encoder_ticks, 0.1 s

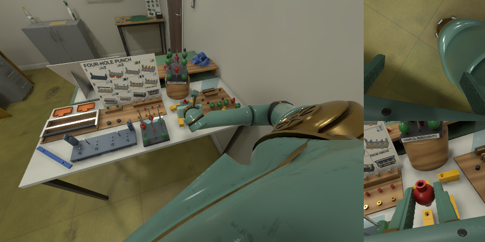R joints 23 58 -52 124 12 -98 -59, 476 -356 970, 81 -42 -41, -46 -89 0, 27. L joints -47 53 -14 126 39 -71 62, 97 335 749, 0 0 -100, 0 -100 0, 110. Torso joints 386. Base. Head -38 51. Camera 109 -47 1417, 49 -39 -78, -62 -79 0
2315,2704,1460,3462,2189,931,1372,27,1511,2652,1892,3480,2494,1244,2751,110,386,0,0,2048,1614,2629

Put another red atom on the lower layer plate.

2359,2605,1453,3461,2211,866,1317,17,1512,2652,1892,3479,2494,1244,2751,110,386,0,0,2048,1615,2629
